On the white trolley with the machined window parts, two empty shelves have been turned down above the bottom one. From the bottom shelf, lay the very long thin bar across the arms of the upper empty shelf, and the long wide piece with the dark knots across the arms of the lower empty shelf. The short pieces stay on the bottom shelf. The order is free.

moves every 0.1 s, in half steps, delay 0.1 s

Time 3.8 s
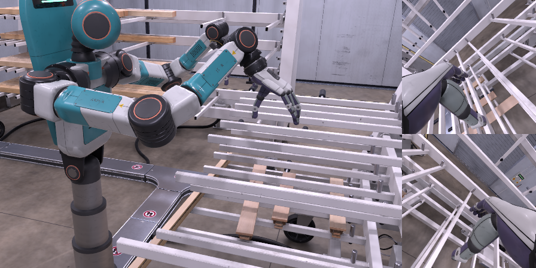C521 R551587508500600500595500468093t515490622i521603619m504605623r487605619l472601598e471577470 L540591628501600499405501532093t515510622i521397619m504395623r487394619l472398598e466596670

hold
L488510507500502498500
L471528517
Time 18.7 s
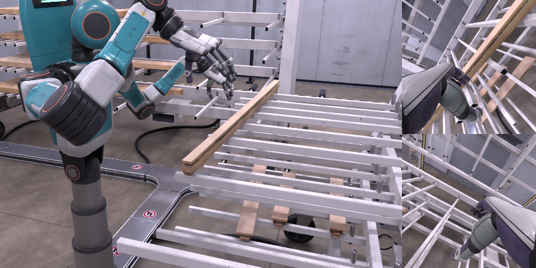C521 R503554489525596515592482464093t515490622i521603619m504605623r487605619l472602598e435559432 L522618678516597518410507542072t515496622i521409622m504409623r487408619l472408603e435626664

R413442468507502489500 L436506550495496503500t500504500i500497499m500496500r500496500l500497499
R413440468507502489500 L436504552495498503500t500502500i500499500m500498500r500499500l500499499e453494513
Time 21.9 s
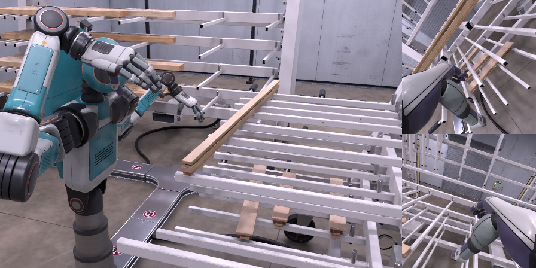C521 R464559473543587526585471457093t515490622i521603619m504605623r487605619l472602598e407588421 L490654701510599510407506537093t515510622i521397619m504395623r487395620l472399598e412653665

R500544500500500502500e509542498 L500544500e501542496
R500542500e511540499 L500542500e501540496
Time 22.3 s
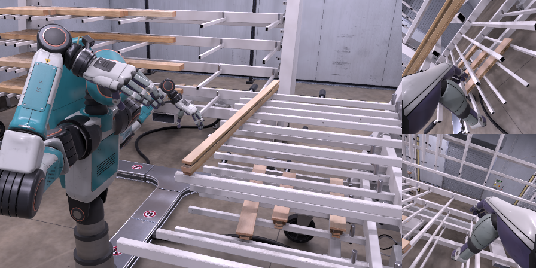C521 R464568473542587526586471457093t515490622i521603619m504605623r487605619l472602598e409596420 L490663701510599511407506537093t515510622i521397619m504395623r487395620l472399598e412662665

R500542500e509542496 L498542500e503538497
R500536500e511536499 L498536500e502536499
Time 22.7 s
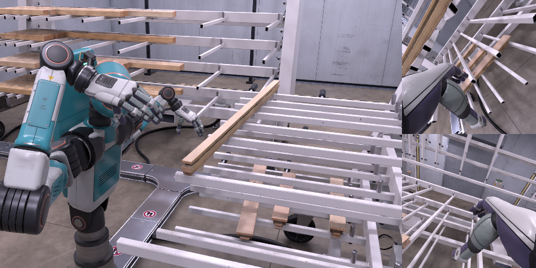C521 R464577473542587526586471457093t515490622i521603619m504605623r487605619l472602598e411605420 L489672701510599511407506537093t515510622i521397619m504395623r487395620l472399598e412671664

R500544500e511542497 L500544500e503540497
R500542500e511542497 L500542500e503538497
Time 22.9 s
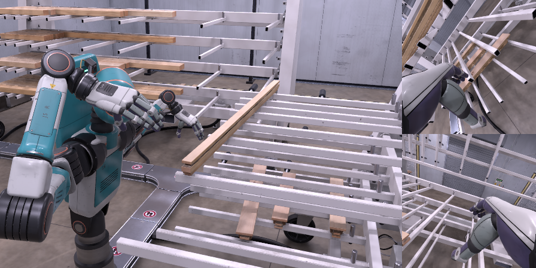C521 R464582473542587526586471457093t515490622i521603619m504605623r487605619l472602598e412610419 L490677701510599511407506537093t515510622i521397619m504395623r487395620l472399598e412675664

R500540500e511540497 L500540502e503536497
R500538500e511538497 L498538500e503536497
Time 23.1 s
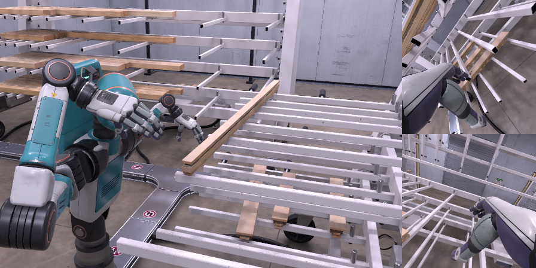C521 R464587473542587526586471457093t515490622i521603619m504605623r487605619l472602598e413614419 L490681701510599511407506537093t515510622i521397619m504395623r487395620l472399598e413679663

R498540500e511538497 L498540500e501536496
R500538500e513536497 L500540500500500502500e503536497
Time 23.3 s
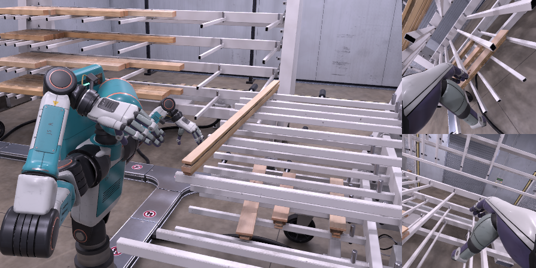C521 R464591473542587526586471457093t515490622i521603619m504605623r487605619l472602598e414618419 L490686701510599511407506537093t515510622i521397619m504395623r487395620l472399598e413684663

R500538500e511536497 L500538500e503536497
R500540500502500500500e511538497 L500538500e501536496
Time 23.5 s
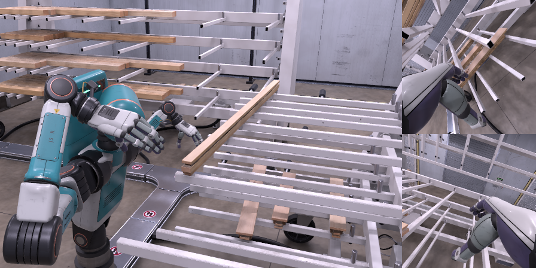C521 R464595473542587526586471457093t515490622i521603619m504605623r487605619l472602598e416623418 L489690701510599510407505537093t515510622i521397619m504395623r487395620l472399598e413687662

R498540500e513538497 L500540500e501538494
R500540500e511538497 L500542500e501538494
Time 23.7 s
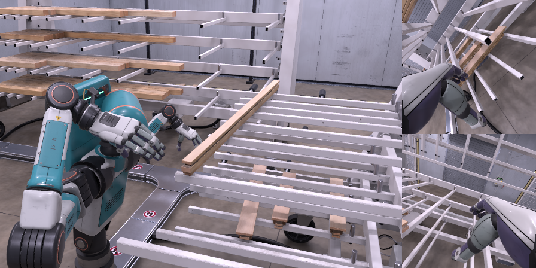C521 R464600473542587526586471457093t515490622i521603619m504605623r487605619l472602598e417627418 L490695701509599510407505537093t515510622i521397619m504395623r487395620l472399598e413691662

R500540502e511538497 L500542500e501538494
R498540500e511536497 L498540500e501538494
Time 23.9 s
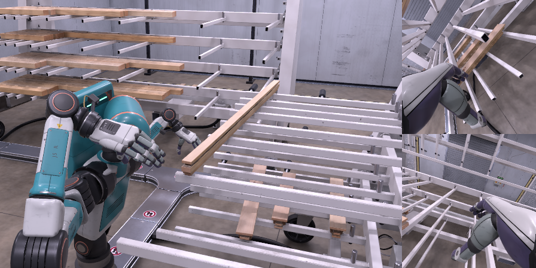C521 R464604473542587527586472457093t515490622i521603619m504605623r487605619l472602598e418631417 L490699701510599510407505537093t515510622i521397619m504395623r487395620l472399598e414696661

R498540500e509536496 L498540500e501538494
R498542501e507538496 L500542502e501538494
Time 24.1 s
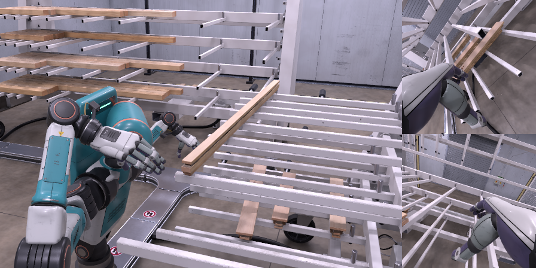C521 R464609473542587526586472457093t515490622i521603619m504605623r487605619l472602598e419635417 L490704701509599510407505537093t515510622i521397619m504395623r487395620l472399598e414700661

R498542501e507538496 L500542502e501538494
R498538500e509536496 L500540500500500498500e501538494
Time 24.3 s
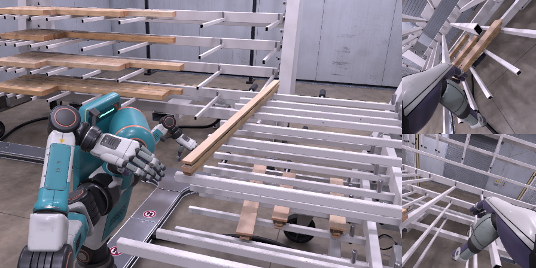C521 R464613473542587526586472457093t515490622i521603619m504605623r487605619l472602598e420639417 L489708701509599510407505537093t515510622i521397619m504395623r487395620l472399598e414704660

R498534500e513532497 L500534500e503536495
R498528501e511526499 L500528500e503528497
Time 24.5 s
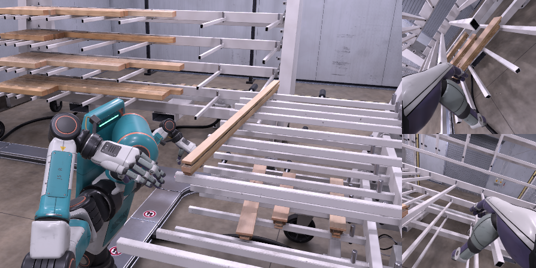C521 R464618473542587526586472457093t515490622i521603619m504605623r487605619l472602598e421643416 L489713701510599511407505537093t515510622i521397619m504395623r487395620l472399598e414708659

R498520501498500500500e504518499 L498522500e500520498
R498512501 L498514500
